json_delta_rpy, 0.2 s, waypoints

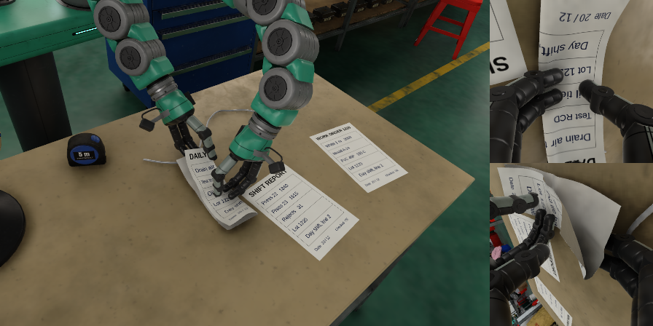R 708 57 40, 74 8 -67, -67 9 -73, 42, tips 0 -30 146, 12 29 146, -12 28 146. L 797 33 22, -9 -43 -90, -19 -88 44, 15, tips 0 16 146, 12 -16 147, -12 -16 147. Camera 1099 -372 602, -39 60 -70, 74 66 14

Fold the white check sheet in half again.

{"right": {"position": {"x": 2.3, "y": 0.3, "z": 0.2}, "rotation": {"roll": 0.1, "pitch": -0.1, "yaw": 0.1}, "grip": 0.32, "thumb": {"thumb_x": 0.0, "thumb_y": 0.6, "thumb_z": 0.5}, "index": {"index_x": 0.0, "index_y": -0.2, "index_z": -0.3}, "middle": {"middle_x": 0.0, "middle_y": 0.1, "middle_z": -0.1}}, "left": {"position": {"x": -1.0, "y": 0.7, "z": -5.7}, "rotation": {"roll": 0.0, "pitch": 0.3, "yaw": 0.6}, "grip": 0.21, "thumb": {"thumb_x": 0.0, "thumb_y": 0.2, "thumb_z": 0.1}, "index": {"index_x": 0.0, "index_y": -12.2, "index_z": 2.1}, "middle": {"middle_x": 0.0, "middle_y": -10.0, "middle_z": 2.3}}}
